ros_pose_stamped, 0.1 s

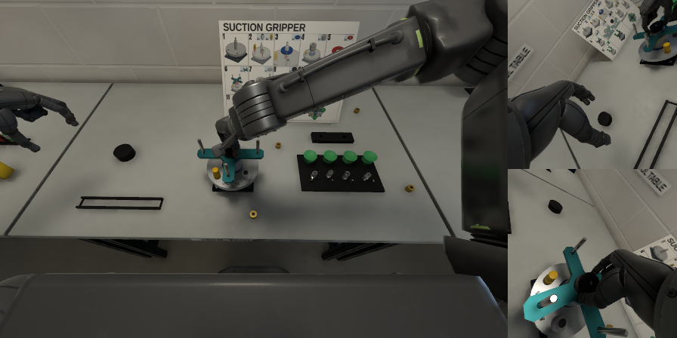R 419 61 128, 0 0 -100, 80 59 0, 20, tips 13 17 104, 13 62 106, 5 38 53, -8 35 48, -18 34 43. L 381 400 222, 0 0 -100, -91 42 0, 64, tips 12 -1 105, 20 -78 105, 5 -78 105, -9 -34 56, -18 -33 50. Base. Head 0 57. Camera 123 2 494, 54 0 -84, 0 -100 0
right_pose: {position: {x: 0.4189, y: 0.0612, z: 0.1282}, orientation: {x: 0.450, y: 0.893, z: 0.001, w: 0.002}}
right_gripper: {position: 0.0204}
right_thumb: {thumb_x: 0.0131, thumb_y: 0.0167, thumb_z: 0.1045}
right_index: {index_x: 0.0135, index_y: 0.0617, index_z: 0.1056}
right_middle: {middle_x: 0.0052, middle_y: 0.0376, middle_z: 0.0531}
right_ring: {ring_x: -0.0081, ring_y: 0.0349, ring_z: 0.0477}
right_little: {little_x: -0.0180, little_y: 0.0342, little_z: 0.0433}
left_pose: {position: {x: 0.3806, y: 0.3999, z: 0.2217}, orientation: {x: 0.538, y: -0.843, z: 0.000, w: 0.001}}
left_gripper: {position: 0.0641}
left_thumb: {thumb_x: 0.0124, thumb_y: -0.0012, thumb_z: 0.1046}
left_index: {index_x: 0.0195, index_y: -0.0779, index_z: 0.1053}
left_middle: {middle_x: 0.0049, middle_y: -0.0778, middle_z: 0.1054}
left_ring: {ring_x: -0.0086, ring_y: -0.0341, ring_z: 0.0555}
left_little: {little_x: -0.0180, little_y: -0.0326, little_z: 0.0499}
base: {forward: 0.0000, left: 0.0000, turn_left: 0.000}
head: {pan: 0.001, tilt: 0.999}

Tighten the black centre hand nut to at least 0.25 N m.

right_pose: {position: {x: 0.4179, y: 0.0601, z: 0.1276}, orientation: {x: 0.276, y: 0.961, z: -0.005, w: -0.001}}
right_gripper: {position: 0.0215}
right_thumb: {thumb_x: 0.0129, thumb_y: 0.0158, thumb_z: 0.1045}
right_index: {index_x: 0.0135, index_y: 0.0622, index_z: 0.1056}
right_middle: {middle_x: 0.0052, middle_y: 0.0377, middle_z: 0.0530}
right_ring: {ring_x: -0.0082, ring_y: 0.0334, ring_z: 0.0481}
right_little: {little_x: -0.0178, little_y: 0.0342, little_z: 0.0433}
left_pose: {position: {x: 0.3804, y: 0.3999, z: 0.2217}, orientation: {x: 0.538, y: -0.843, z: 0.000, w: 0.001}}
left_gripper: {position: 0.0646}
left_thumb: {thumb_x: 0.0124, thumb_y: -0.0008, thumb_z: 0.1046}
left_index: {index_x: 0.0195, index_y: -0.0783, index_z: 0.1053}
left_middle: {middle_x: 0.0049, middle_y: -0.0776, middle_z: 0.1054}
left_ring: {ring_x: -0.0086, ring_y: -0.0341, ring_z: 0.0556}
left_little: {little_x: -0.0178, little_y: -0.0325, little_z: 0.0499}
base: {forward: 0.0001, left: 0.0000, turn_left: 0.000}
